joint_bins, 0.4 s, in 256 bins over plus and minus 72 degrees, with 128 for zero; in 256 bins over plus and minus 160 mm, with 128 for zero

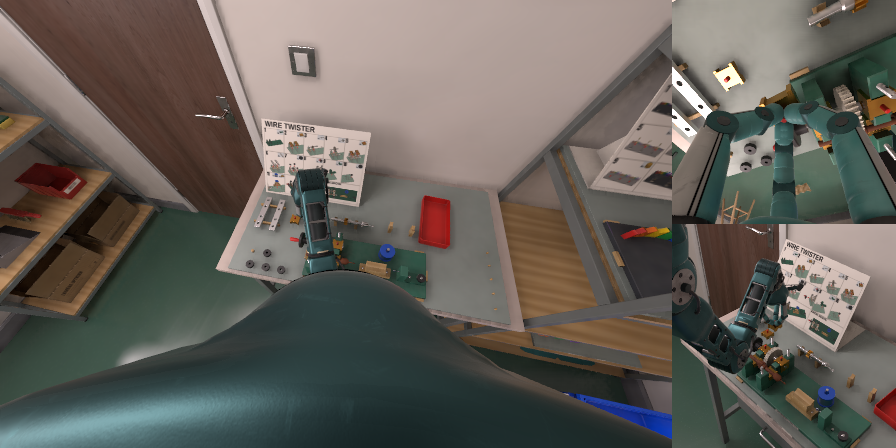R joints -14 21 104 9 -86 169, 517 124 155, -1 0 -100, -89 -47 1, 2, tips 0 -9 152, 8 5 151, -8 4 151. Torso joints 739. Base. Camera 96 5 817, 50 3 -87, 7 -100 0

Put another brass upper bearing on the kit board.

126 132 104 128 148 125 0 128 128 128 128 128 128 127 127 128 128 128 128 128
